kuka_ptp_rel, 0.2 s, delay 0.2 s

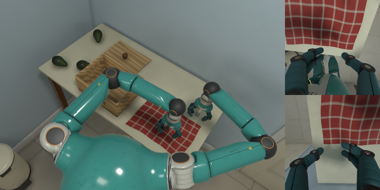R joints 77 88 -51 116 95 -89 -22, 437 -323 116, 0 0 -100, 35 94 0, 46, tips 0 -32 146, 12 31 147, -12 31 147. L joints 122 8 -74 92 -83 88 -1, 295 -183 136, 0 1 -100, -35 -94 0, 46, tips 0 32 146, 12 -31 147, -12 -31 147. Torso joints 425. Base. Camera -208 -106 1135, 57 7 -82, 21 -98 6

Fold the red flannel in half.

R: PTP_REL {A1 -1.07, A2 -0.52, A3 -0.56, A4 -0.37, A5 -1.19, A6 0.94, A7 1.05}
R: GRIP(45.8)
L: PTP_REL {A1 -0.10, A2 -4.31, A3 -1.22, A4 -4.21, A5 -1.01, A6 -1.02, A7 -0.90}
